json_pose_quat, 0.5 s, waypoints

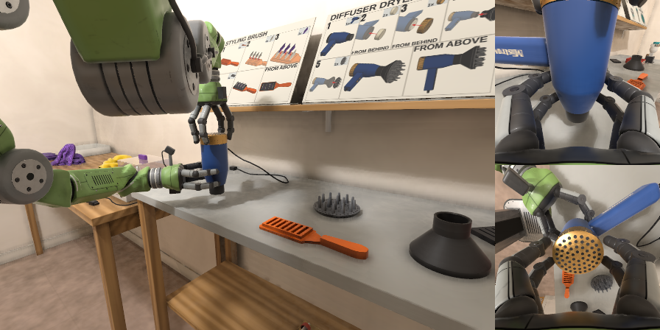R 521 142 202, 0 -1 -100, 100 6 0, 78, tips 19 -47 146, 18 47 146, -18 47 147, -18 -47 147. L 520 144 92, 70 -71 0, -71 -70 0, 68, tips 19 43 146, 18 -42 146, -18 -33 146, -18 35 146. Base. Camera -17 -416 293, 76 61 -22, 62 -78 -4
{"right": {"position": [0.521, 0.142, 0.202], "rotation": [0.001, 0.686, 0.728, -0.003], "gripper": 0.078, "thumb": [0.019, -0.047, 0.146], "index": [0.018, 0.047, 0.146], "middle": [-0.018, 0.047, 0.147], "ring": [-0.018, -0.047, 0.147]}, "left": {"position": [0.520, 0.144, 0.092], "rotation": [0.273, 0.653, -0.272, 0.652], "gripper": 0.068, "thumb": [0.019, 0.043, 0.146], "index": [0.018, -0.042, 0.146], "middle": [-0.018, -0.033, 0.146], "ring": [-0.018, 0.035, 0.146]}, "base": [0.000, 0.000, 0.000]}

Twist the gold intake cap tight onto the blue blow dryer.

{"right": {"rotation": [0.002, 0.578, 0.816, -0.004], "index": [0.018, 0.048, 0.146], "middle": [-0.018, 0.048, 0.147]}, "left": {"position": [0.520, 0.144, 0.093], "rotation": [0.272, 0.655, -0.275, 0.649], "gripper": 0.054, "thumb": [0.018, 0.015, 0.141], "index": [0.019, -0.001, 0.134], "middle": [-0.017, 0.007, 0.130], "ring": [-0.017, -0.006, 0.131]}}
